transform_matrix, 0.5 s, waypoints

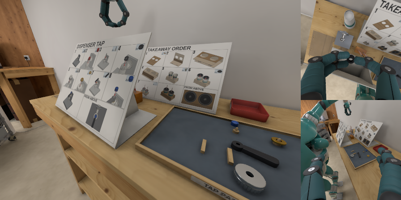R 335 -249 1169, 11 95 -29, 99 -13 -3, 126, tips 0 -75 146, 12 74 147, -12 74 147. L 423 573 1192, 17 15 -97, 52 -85 -4, 10, tips 0 15 129, 12 -11 131, -12 -12 131. Base. Head 48 22. Camera 170 69 1062, 62 69 -37, 74 -67 0
right matrix: 0.066 0.991 0.112 0.335 0.282 -0.127 0.951 -0.249 0.957 -0.031 -0.288 1.169; gripper: 0.126; thumb: 0.000 -0.075 0.146; index: 0.012 0.074 0.147; middle: -0.012 0.074 0.147
left matrix: 0.835 0.523 0.173 0.423 0.502 -0.851 0.152 0.573 0.227 -0.040 -0.973 1.192; gripper: 0.010; thumb: 0.000 0.015 0.129; index: 0.012 -0.011 0.131; middle: -0.012 -0.012 0.131
base: 0.000 0.000 0.000
head: 0.836 0.382

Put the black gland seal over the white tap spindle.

right matrix: 0.065 0.992 0.112 0.334 0.281 -0.126 0.951 -0.249 0.957 -0.031 -0.287 1.169
left matrix: 0.700 0.714 0.025 0.431 0.713 -0.700 0.039 0.659 0.046 -0.010 -0.999 1.091; gripper: 0.000; thumb: 0.000 0.013 0.128; index: 0.012 -0.008 0.129; middle: -0.012 -0.009 0.129
base: 0.000 0.000 0.001
